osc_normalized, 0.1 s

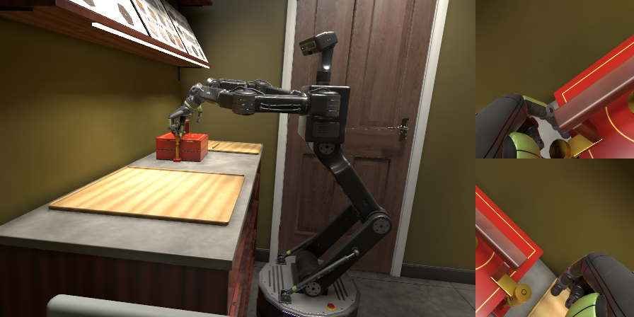R 667 -217 1032, 0 0 -100, 98 19 0, 22, tips 15 21 124, 16 73 125, 6 43 74, -10 40 66, -21 39 59. L 675 60 991, 0 0 -100, -100 -4 0, 5, tips -3 -33 125, 31 -62 125, 7 -44 75, -10 -42 67, -21 -41 60. Base. Camera 289 1425 1196, 7 -97 -22, -100 -8 4

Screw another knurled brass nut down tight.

[0.000, 0.000, 0.000, 0.000, 0.000, 0.000, 0.53, 0.000, 0.000, 0.000, 0.000, 0.000, 0.000, 0.000, 0.000, 0.000, 0.000, 0.000, 0.000, 0.000, 0.000, 0.000, 0.000, 0.000, 0.000, 0.000, 0.000, 0.000, 0.67, 0.036, 0.016, 0.000, -0.035, -0.017, 0.000, 0.000, 0.000, 0.000, 0.000, 0.000, 0.000, 0.000, 0.000, 0.000, 0.000, 0.000, 0.000]
